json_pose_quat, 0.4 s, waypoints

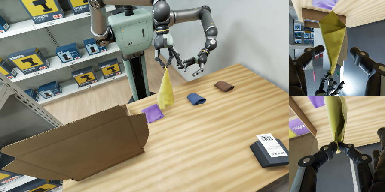R 577 22 403, 33 -9 -94, 25 97 0, 0, tips 0 -7 145, 23 78 145, 0 6 148, -23 78 145. L 525 232 238, 35 -84 -42, 93 37 3, 47, tips 0 34 145, 23 -97 134, 0 -31 147, -23 -97 134. Base. Camera 1082 -229 805, -65 15 -74, 35 93 -12
{"right": {"position": [0.577, 0.022, 0.403], "rotation": [0.171, 0.126, 0.977, -0.023], "gripper": 0.000, "thumb": [0.000, -0.007, 0.145], "index": [0.023, 0.078, 0.145], "middle": [0.000, 0.006, 0.148], "ring": [-0.023, 0.078, 0.145]}, "left": {"position": [0.525, 0.232, 0.238], "rotation": [0.454, 0.480, 0.692, -0.291], "gripper": 0.047, "thumb": [0.000, 0.034, 0.145], "index": [0.023, -0.097, 0.134], "middle": [0.000, -0.031, 0.147], "ring": [-0.023, -0.097, 0.134]}, "base": [0.000, 0.000, 0.000]}

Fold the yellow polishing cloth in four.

{"right": {"position": [0.578, 0.022, 0.403], "thumb": [0.000, 0.006, 0.140], "middle": [0.000, -0.013, 0.138]}, "left": {"position": [0.509, 0.200, 0.231], "rotation": [0.519, 0.385, 0.717, -0.262], "gripper": 0.036, "thumb": [0.000, 0.027, 0.144], "index": [0.023, -0.100, 0.131], "middle": [0.000, -0.021, 0.145], "ring": [-0.023, -0.100, 0.131]}}
